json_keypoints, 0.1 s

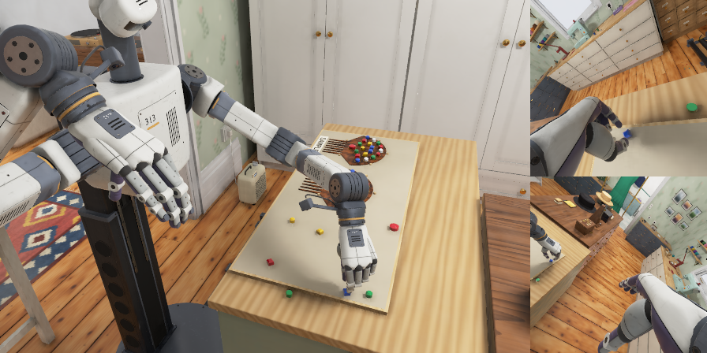R 400 -400 442, 0 0 -100, 100 0 0, 96, tips 15 -12 123, 21 106 124, 4 106 125, -13 107 122, -28 104 102. L 629 -70 49, 0 0 -100, -45 90 0, 10, tips 15 -29 124, 15 -65 125, 6 -44 75, -10 -40 66, -22 -39 59. Base. Camera 738 -768 759, -34 78 -52, 92 38 -4
{"right": {"points": [400.0, -400.4, 562.1, 342.0, -400.2, 442.1, 458.0, -400.4, 442.1], "thumb": [15.0, -12.0, 123.1], "index": [21.1, 105.6, 124.2], "middle": [3.9, 106.3, 125.3], "ring": [-12.5, 106.7, 121.6], "little": [-28.1, 104.4, 102.2]}, "left": {"points": [629.6, -69.8, 168.5, 622.5, -56.8, 48.5, 635.9, -83.7, 48.5], "thumb": [14.6, -29.2, 123.9], "index": [15.0, -64.9, 125.3], "middle": [6.5, -43.8, 74.5], "ring": [-10.1, -40.4, 66.2], "little": [-21.6, -38.8, 59.5]}, "base": [0.0, 0.0, 0.000]}

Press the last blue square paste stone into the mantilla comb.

{"right": {"points": [399.8, -400.2, 562.0, 341.8, -400.1, 442.0, 457.8, -400.2, 442.0]}, "left": {"points": [630.0, -70.7, 157.5, 622.9, -57.8, 37.5, 636.3, -84.6, 37.5], "thumb": [14.7, -28.9, 123.9], "index": [14.8, -64.0, 125.2], "middle": [6.3, -43.4, 74.3], "ring": [-10.1, -40.5, 65.9], "little": [-21.1, -38.9, 58.8]}, "base": [0.0, -0.1, 0.000]}
